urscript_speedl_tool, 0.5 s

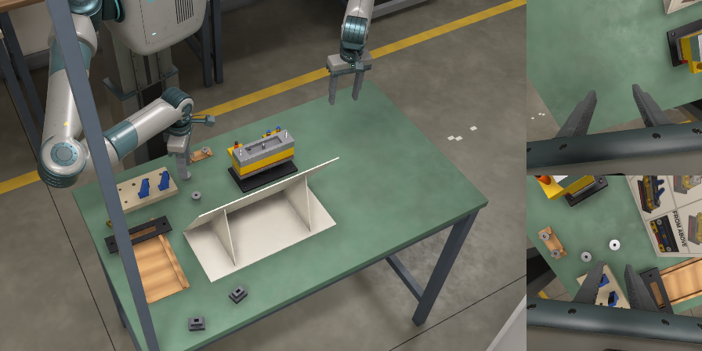R -204 1363 1163, 0 100 0, -11 0 -99, 40. L 279 1319 1428, -1 100 0, -96 -1 -29, 68. Base. Camera 1506, 1 77 64, 100 -2 0

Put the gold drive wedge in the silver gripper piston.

speedl(in_tool([-0.210, 0.156, 0.073, -0.01, -0.01, 0.61]), a=5) # right
rq_move(175) # right
speedl(in_tool([0.000, 0.001, 0.000, 0.00, 0.00, 0.00]), a=5) # left
rq_move(120) # left
set_base([0.000, 0.000, 0.000])
